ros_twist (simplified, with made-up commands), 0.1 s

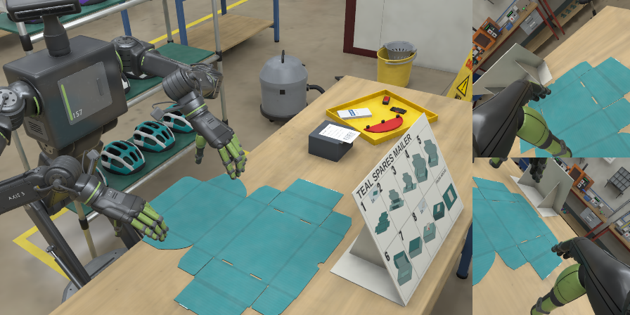R 538 -233 1013, 12 11 -99, 87 46 16, 96, tips 15 -12 123, 21 106 124, 4 106 125, -13 107 122, -28 104 102. L 590 -7 1081, 0 0 -100, -100 0 0, 96, tips 15 12 123, 21 -106 124, 4 -106 125, -13 -107 122, -28 -104 102. Base. Camera 1268 -746 1768, -53 64 -55, 80 60 -7

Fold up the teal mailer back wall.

right_twist: {linear: {x: -0.025, y: 0.113, z: -0.087}, angular: {x: -0.23, y: 0.21, z: 0.52}}
right_gripper: {position: 0.096}
right_thumb: {thumb_x: 0.000, thumb_y: 0.000, thumb_z: 0.000}
right_index: {index_x: 0.000, index_y: 0.000, index_z: 0.000}
right_middle: {middle_x: 0.000, middle_y: 0.000, middle_z: 0.000}
right_ring: {ring_x: 0.000, ring_y: 0.000, ring_z: 0.000}
right_little: {little_x: 0.000, little_y: 0.000, little_z: 0.000}
left_twist: {linear: {x: 0.000, y: 0.000, z: 0.000}, angular: {x: 0.00, y: 0.00, z: 0.00}}
left_gripper: {position: 0.096}
left_thumb: {thumb_x: 0.000, thumb_y: 0.000, thumb_z: 0.000}
left_index: {index_x: 0.000, index_y: 0.000, index_z: 0.000}
left_middle: {middle_x: 0.000, middle_y: 0.000, middle_z: 0.000}
left_ring: {ring_x: 0.000, ring_y: 0.000, ring_z: 0.000}
left_little: {little_x: 0.000, little_y: 0.000, little_z: 0.000}
cmd_vel: {linear: {x: 0.000, y: 0.000}, angular: {z: 0.00}}
